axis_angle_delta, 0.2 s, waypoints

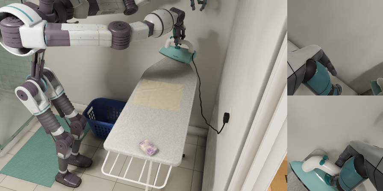R 712 499 1064, 0 0 -100, 28 96 0, 9, tips 23 43 151, 26 73 154, 5 71 153. L 809 601 1281, 0 -1 -100, -100 0 0, 15, tips 21 -33 153, 23 -82 154, 8 -54 93. Camera 911 -1093 1755, -22 78 -59, 96 28 1

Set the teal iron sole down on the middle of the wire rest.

right position: 0.0 -2.0 2.4; rotation: 0.39 -0.90 0.18 0.2; gripper: 0.0; thumb: 0.4 2.9 -1.1; index: 0.3 -2.4 -1.0; middle: 0.1 -0.9 -0.5
left position: -0.1 -0.1 0.1; rotation: 0.61 -0.74 -0.27 0.1; gripper: 1.5; thumb: 0.0 0.1 0.0; index: 0.0 0.0 0.0; middle: 0.0 0.0 0.0
